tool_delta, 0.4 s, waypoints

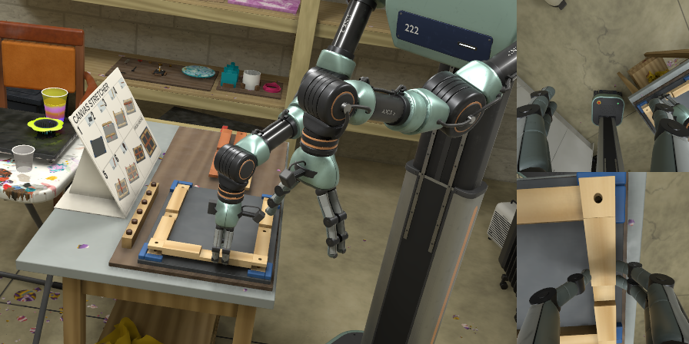R 23 835 1217, -2 100 -2, -10 -2 -99, 27, tips 0 -22 145, 12 22 146, -12 22 146. L 148 552 908, 0 100 0, -72 0 70, 126, tips 0 75 145, 12 -74 147, -12 -74 147. Base. Camera 891, 6 45 89, 99 -13 0

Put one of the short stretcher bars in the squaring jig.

R499500511500500500485t500529487i500474490m500474490 L500500500500500500500 B500500500
